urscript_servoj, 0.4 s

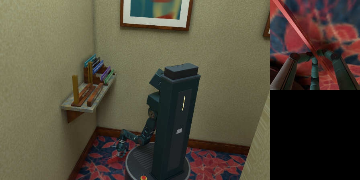R joints -10 13 68 37 -97 67, 400 122 51, 0 0 -100, 53 -85 0, 2, tips 0 -7 149, 13 8 153, -6 3 151. Torso joints 49. Base. Camera -1030 933 1529, 76 -50 -42, -53 -85 5
servoj([-0.1721, 0.2251, 1.1839, 0.6429, -1.6875, 1.1692])
rq_move(251)
set_thumb([0.000, -0.007, 0.149])
set_index([0.013, 0.008, 0.153])
set_middle([-0.006, 0.003, 0.151])
set_torso([0.049])
set_base([0.000, 0.000, 0.0000])

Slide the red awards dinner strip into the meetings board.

servoj([-0.1719, 0.2162, 1.2372, 0.6464, -1.7243, 1.1967])
rq_move(228)
set_thumb([0.000, 0.007, 0.140])
set_index([-0.016, -0.009, 0.131])
set_middle([0.019, -0.011, 0.130])
set_base([0.000, 0.000, -0.0001])
